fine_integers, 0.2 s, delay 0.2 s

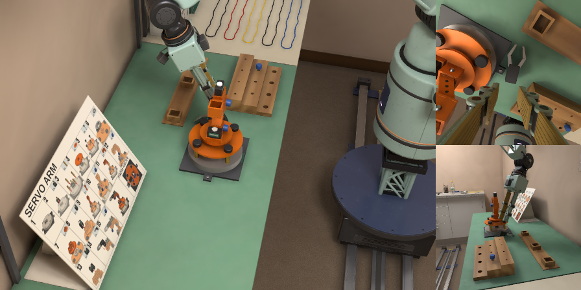R 688 378 136, -40 -14 -91, 35 -94 -1, 40. Base. Camera 426 1780 1339, 12 -70 -71, -98 -20 4
68755,37795,13601,29580,5315,-6613,4001,0,0,0

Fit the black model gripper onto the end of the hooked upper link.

69039,37129,8524,29818,3764,-6774,4000,7,17,3
